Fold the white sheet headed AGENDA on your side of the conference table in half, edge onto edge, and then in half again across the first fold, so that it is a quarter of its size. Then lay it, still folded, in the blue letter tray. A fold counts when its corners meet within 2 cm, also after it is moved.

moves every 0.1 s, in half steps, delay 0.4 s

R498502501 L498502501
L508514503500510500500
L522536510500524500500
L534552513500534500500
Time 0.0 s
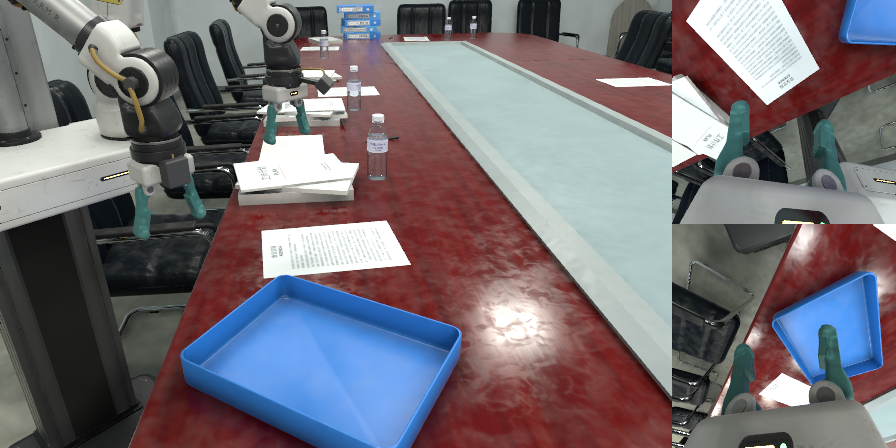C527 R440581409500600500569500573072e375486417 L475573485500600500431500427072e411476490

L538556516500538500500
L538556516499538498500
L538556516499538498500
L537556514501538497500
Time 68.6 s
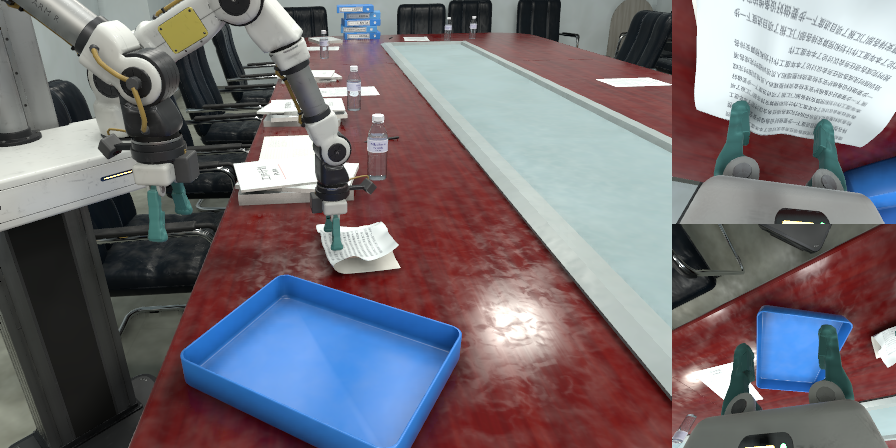C527 R440581409499600500513500599072e375486415 L495631489499600500519500402072e460510481

hold
L498506501500500500490
hold
L498506496498500501490
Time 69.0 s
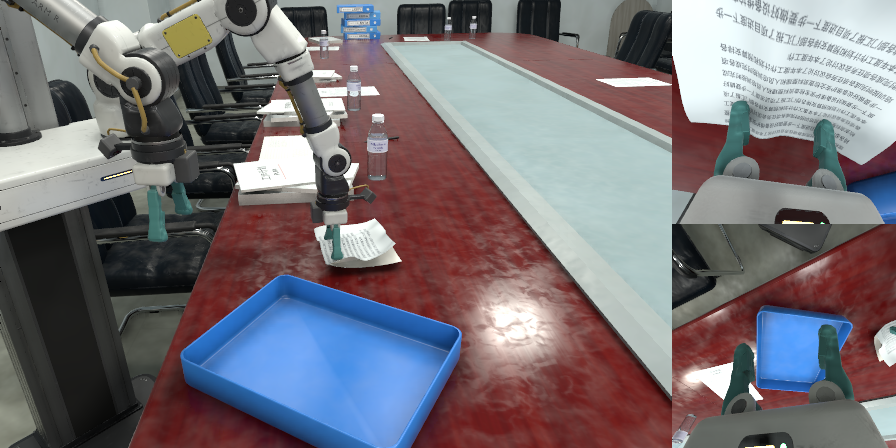C527 R440581409499600500513500599072e375486415 L495635489500600500519500402072e461514482

L497506499498500501490
L497506499
hold
hold
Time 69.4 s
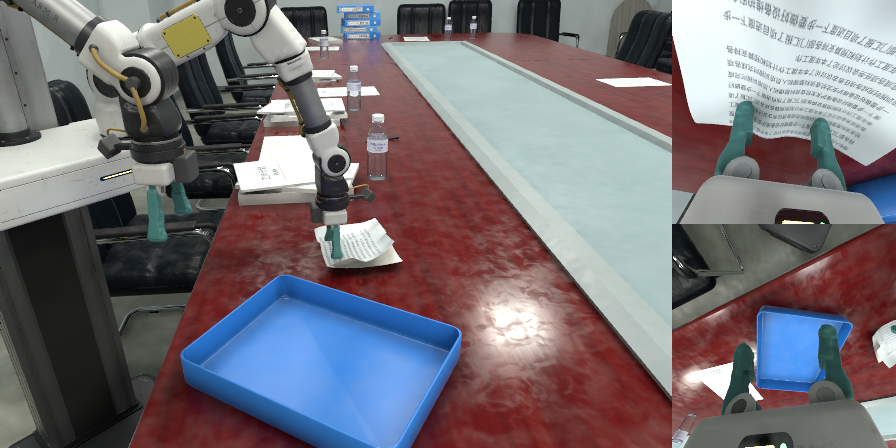C527 R440581409500600500513500599072e375486415 L495635489500600501519501402063e461514481

L499508498497500499495
hold
hold
hold
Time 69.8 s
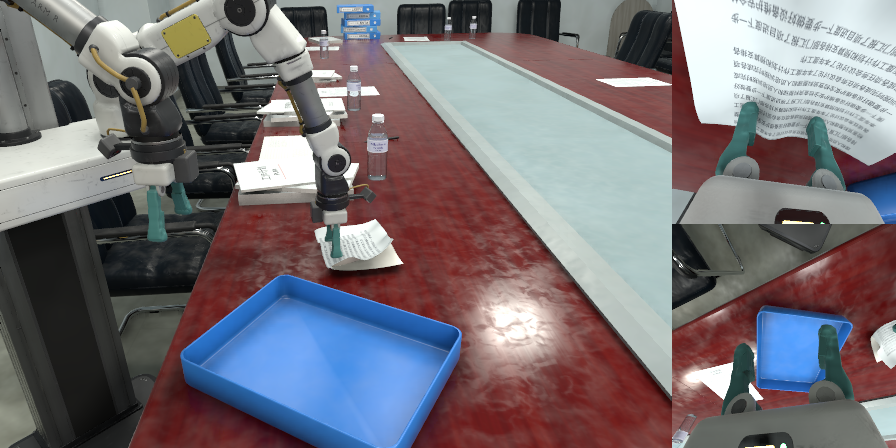C527 R440581409500600500513500599072e375486415 L495635489500600501519501402055e461513481

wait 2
L497490497
L498472495498500501521
L501456488
L502454479
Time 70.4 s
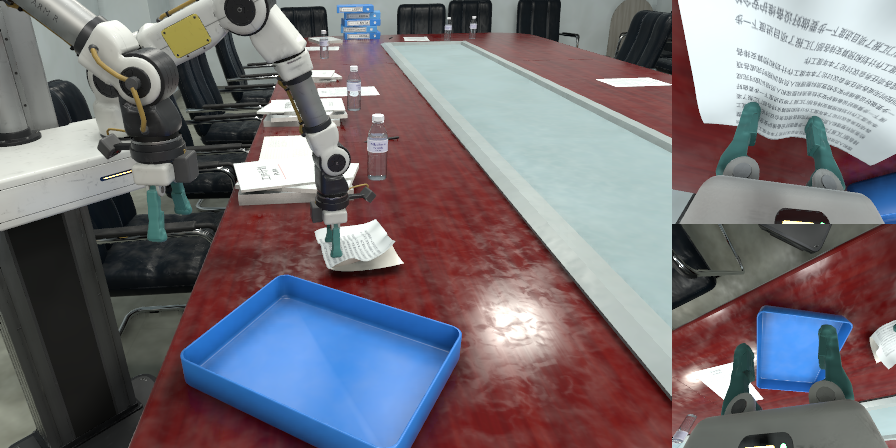C527 R440581409500600500513500599072e375486415 L495635489500600501519501402051e461513481

L503468472
L503486472
L503498483
hold
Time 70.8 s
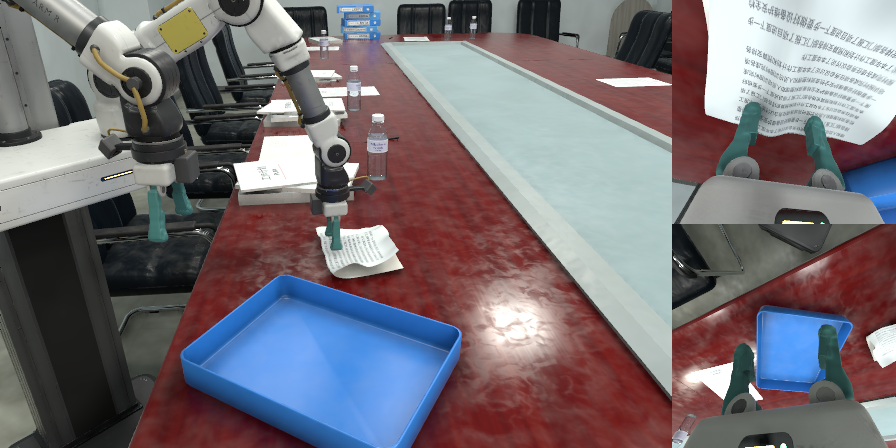C527 R440581409499600500513500599072e375486415 L496629488500600500519500402051e459509481

hold
hold
hold
hold
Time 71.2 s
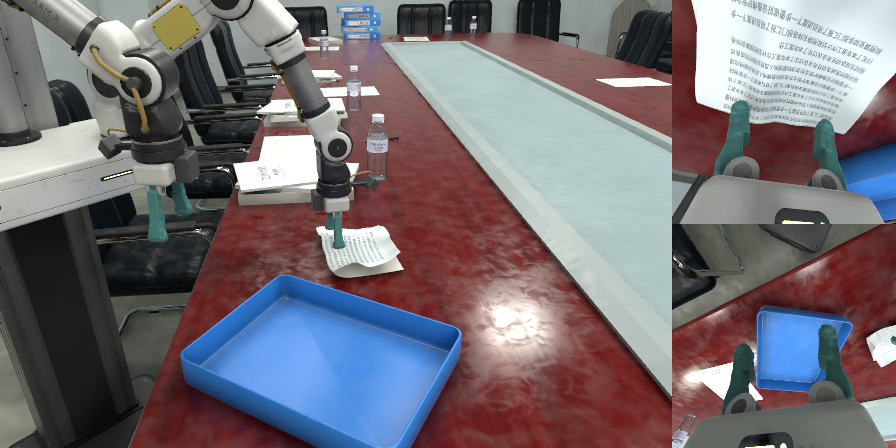C527 R440581409499600500513500599072e375486415 L496626483500600500519500402072e457507477

L496520502
L495538504
L497546503
L498538501
L497526499
L496518500
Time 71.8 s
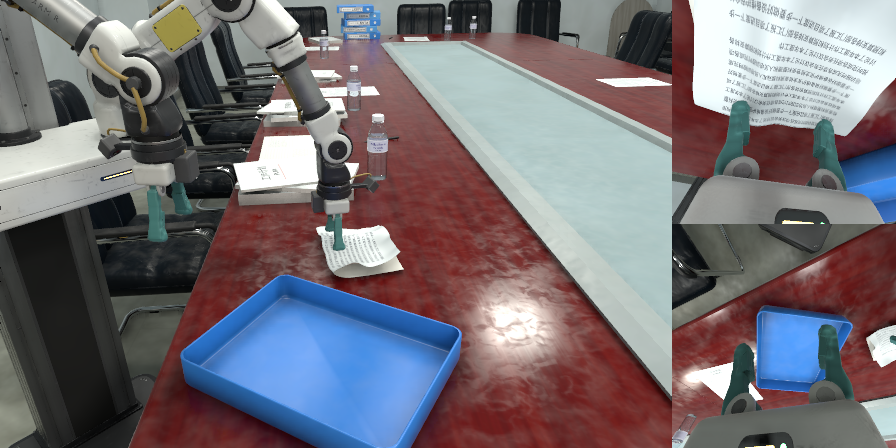C527 R440581409499600500513500599072e375486415 L496628484500600500519500402072e457508477

L498514501
L498512501
L498510501
L498510501500500500490
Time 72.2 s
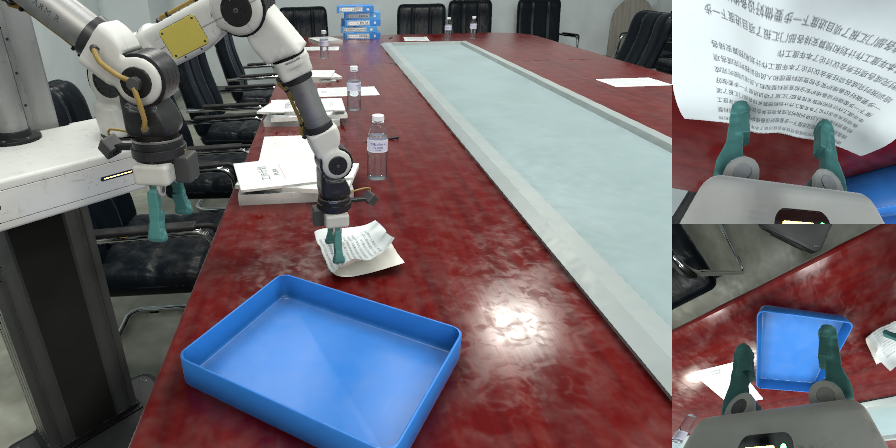C527 R440581409499600500513500599072e375486415 L496635484500600500519500402072e461513478

L498508501500500500490
L498508501500500500490
L498506501
hold
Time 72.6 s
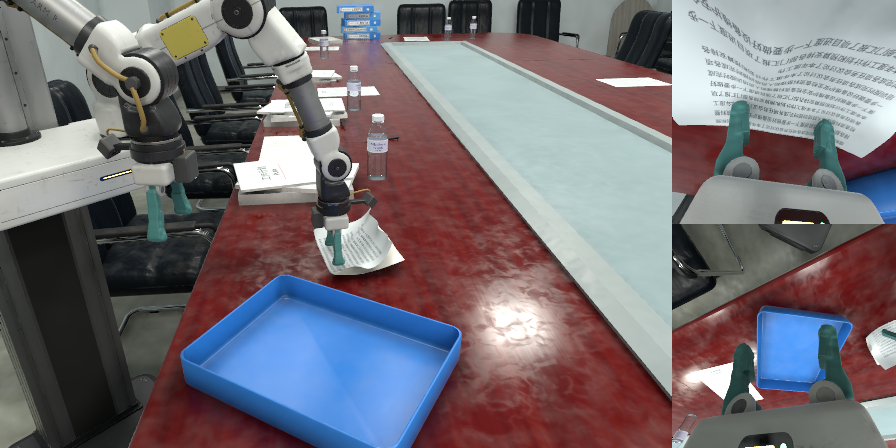C527 R440581409500600500513500599072e375486415 L496636484500600500519500402072e461514478

L498508501500500500490
hold
L500508500500500500495
hold
